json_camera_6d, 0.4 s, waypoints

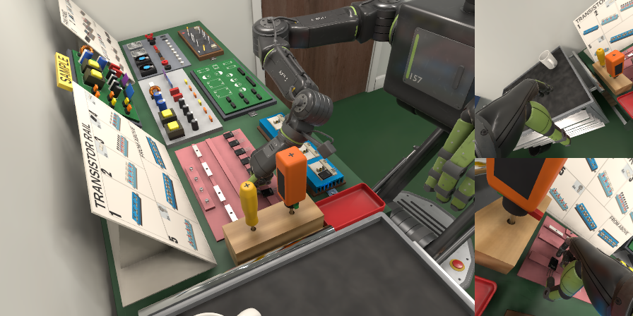R 78 78 815, 10 73 68, -95 28 -16, 30, tips 16 16 107, 16 78 108, 6 44 74, -10 40 66, -22 39 59. L 273 8 406, 10 73 68, 87 -40 30, 96, tips 15 12 123, 21 -106 124, 4 -106 125, -13 -107 122, -28 -104 102. Base. Camera 1431, -10 -73 -68
{"right": {"position": [0.078, 0.078, 0.815], "rotation": [0.300, 0.625, -0.721, -0.949, 0.276, -0.155], "gripper": 0.030, "thumb": [0.016, 0.016, 0.107], "index": [0.016, 0.078, 0.108], "middle": [0.006, 0.044, 0.074], "ring": [-0.010, 0.040, 0.066], "little": [-0.022, 0.039, 0.059]}, "left": {"position": [0.273, 0.008, 0.406], "rotation": [-0.489, -0.558, 0.671, 0.867, -0.398, 0.300], "gripper": 0.096, "thumb": [0.015, 0.012, 0.123], "index": [0.021, -0.106, 0.124], "middle": [0.004, -0.106, 0.125], "ring": [-0.013, -0.107, 0.122], "little": [-0.028, -0.104, 0.102]}, "base": [0.000, 0.000, 0.000]}

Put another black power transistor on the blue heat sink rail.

{"right": {"position": [0.079, 0.083, 0.820], "rotation": [0.299, 0.626, -0.721, -0.949, 0.274, -0.155], "gripper": 0.029, "thumb": [0.016, 0.016, 0.106], "index": [0.016, 0.078, 0.108], "middle": [0.006, 0.044, 0.074], "ring": [-0.010, 0.041, 0.065], "little": [-0.022, 0.039, 0.059]}, "left": {"position": [0.274, 0.008, 0.406], "rotation": [-0.489, -0.557, 0.672, 0.867, -0.398, 0.301], "gripper": 0.096, "thumb": [0.015, 0.012, 0.123], "index": [0.021, -0.106, 0.124], "middle": [0.004, -0.106, 0.125], "ring": [-0.013, -0.107, 0.122], "little": [-0.028, -0.104, 0.102]}, "base": [0.000, 0.001, -0.001]}
